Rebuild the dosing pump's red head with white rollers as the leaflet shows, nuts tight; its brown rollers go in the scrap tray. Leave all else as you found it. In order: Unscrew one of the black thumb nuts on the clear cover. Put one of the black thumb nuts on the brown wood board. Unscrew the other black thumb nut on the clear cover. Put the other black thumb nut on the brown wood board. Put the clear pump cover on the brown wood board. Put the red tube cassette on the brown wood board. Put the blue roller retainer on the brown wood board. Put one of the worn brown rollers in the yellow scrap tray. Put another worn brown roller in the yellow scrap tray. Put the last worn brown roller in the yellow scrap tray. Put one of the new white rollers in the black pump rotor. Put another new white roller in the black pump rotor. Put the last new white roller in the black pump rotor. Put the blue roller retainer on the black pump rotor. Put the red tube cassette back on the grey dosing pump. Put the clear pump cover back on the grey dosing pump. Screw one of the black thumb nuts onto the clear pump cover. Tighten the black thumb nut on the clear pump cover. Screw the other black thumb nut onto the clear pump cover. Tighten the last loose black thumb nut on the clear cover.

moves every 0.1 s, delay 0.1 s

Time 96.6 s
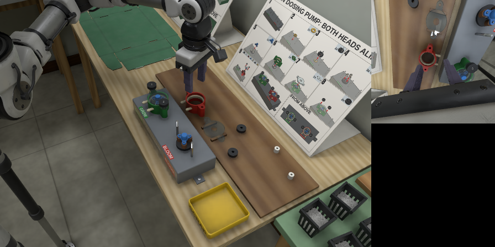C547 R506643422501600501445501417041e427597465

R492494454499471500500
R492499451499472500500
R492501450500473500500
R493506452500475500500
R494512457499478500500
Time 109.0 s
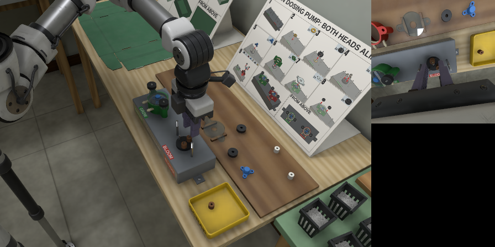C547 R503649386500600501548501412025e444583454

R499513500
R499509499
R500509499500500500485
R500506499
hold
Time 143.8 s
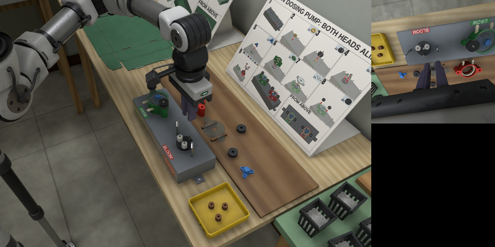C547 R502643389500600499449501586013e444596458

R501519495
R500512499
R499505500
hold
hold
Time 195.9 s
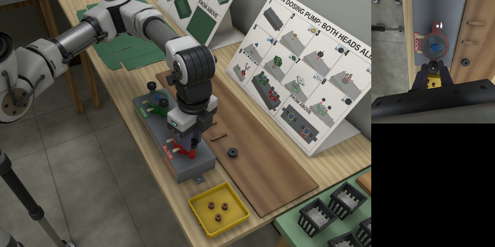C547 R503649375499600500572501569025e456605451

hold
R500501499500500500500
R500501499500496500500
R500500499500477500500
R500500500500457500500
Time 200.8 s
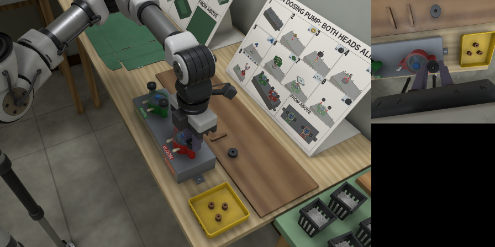C547 R503649376500600501547501412026e453591451

R499500500500555500500
R499500500500555500500
R499500501500555500500e503514500
R499500501500555500500
R499500501500555500500
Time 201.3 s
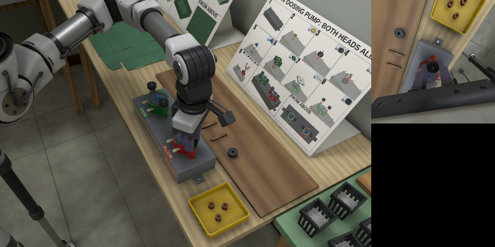C547 R504649375501600500447501415026e455598451

R499500501500555500500
R499500501500555500500
R499500501500555500500
R500500500500555500500
R500500500500555500500e499497501
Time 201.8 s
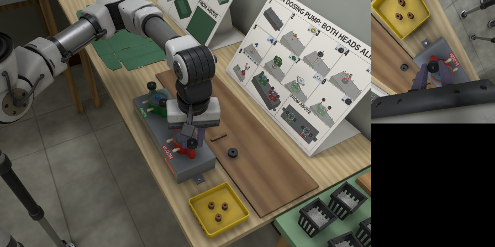C547 R504649375501600499400501502026e456603451

R500501500500555500500
R500500500500555500500
R500500500500555500500
R500500500500555500500
R501500500500555500500e498491501
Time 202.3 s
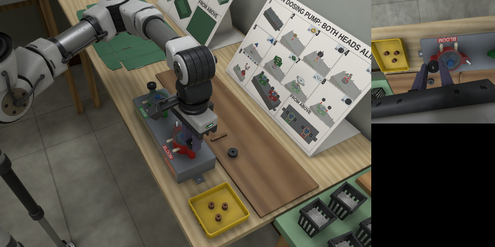C547 R503649375499600499451501587026e456605451

R500500500500555500500e498488500
R500500500500555500500
R500500500500556500500
R500500500499552500514
R500500500500532500509
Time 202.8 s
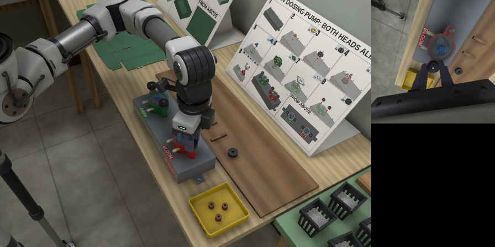C547 R503649375499600500551501586026e456604451

R500500500500511500500
hold
hold
hold
R500500500500496500500
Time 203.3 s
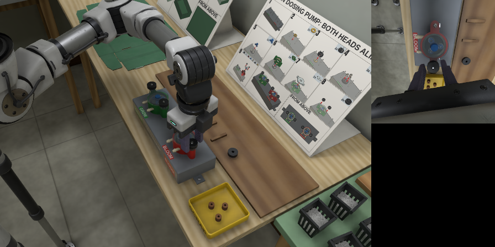C547 R503649375499600500573501568035e457606451

R500500500500479500500
R500500500500460500500
R500500501500451500500
R500500501500449500500
R500500501500449500500
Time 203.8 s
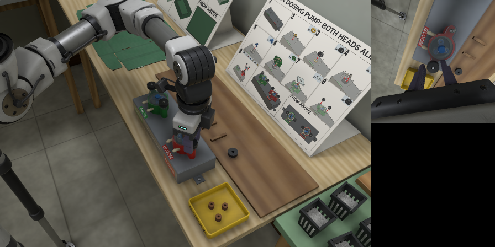C547 R503649375499600499532501595035e456603451

R500500500500449500500
R500500500500449500500
R501500500500449500500
R500500500500449500500
R500499500500449500500
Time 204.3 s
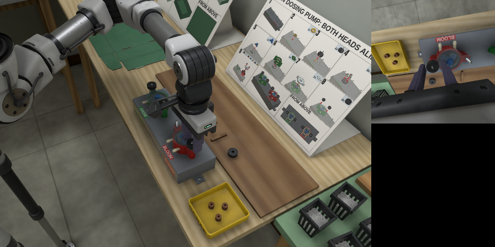C547 R504649375500600499440501580035e455597451

R500499500500449500500
R500500500500449500500e498491500
R500500499500449499500
R500500500500449500500
R500500500500449500500
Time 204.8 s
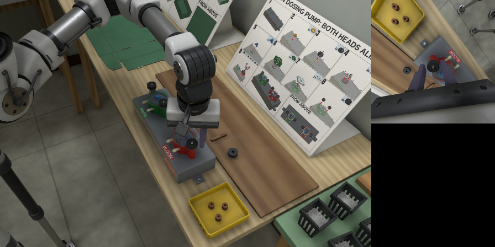C547 R504649375501600500400501496035e454591451

R500499500500450500500
R500499500500450500500
R501500500500449500500
R501500499500449499500
R500500499500453499465e500503501
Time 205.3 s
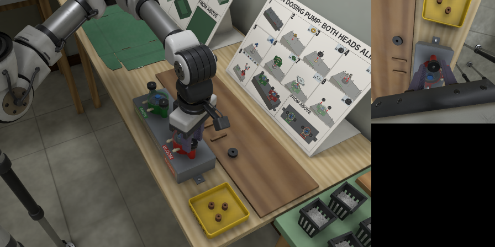C547 R504649376501600501446501416035e452583449

R499500500500469500500
R499501501500487500500
R500500501500497500500e500503501
hold
hold
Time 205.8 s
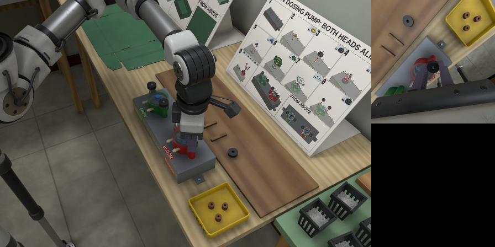C547 R504649376501600501492501400026e452584449

hold
hold
R499500501500520500500
R499500501500541500500
R499500501500548500500
R500500501500548500500
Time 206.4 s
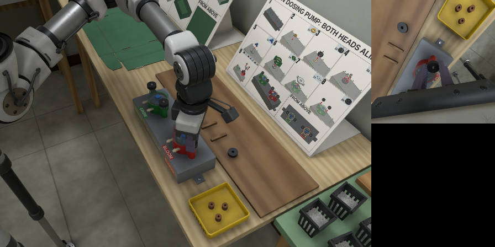C547 R504649375501600500463501407026e453586450

R499500501500548500500
R499501501500549500500
R499501501500549500500
R500501501500548500500
R500501502500548500500
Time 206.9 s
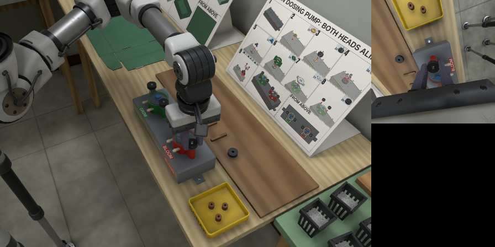C547 R504649375501600499404501471026e454593451

R500501502500549500500
R500501502500549500500
R500500501500548500500
R500500501500548500500
R500500501500549500500
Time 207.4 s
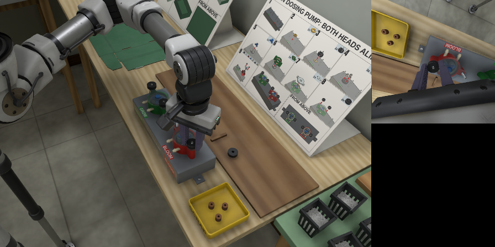C547 R503649375500600499418501557026e455599451

R500500502500546499500
R500500502500543499500
R499500501501541500500
R499500501501538501500e503509499
R499500501500525501500
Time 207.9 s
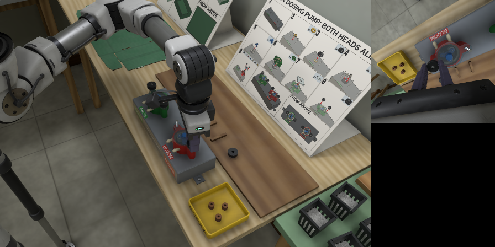C547 R503649375500600499485501599025e456603451

R499500501500510500500
hold
hold
R499500501501502500514
R499500501501502500511
hold
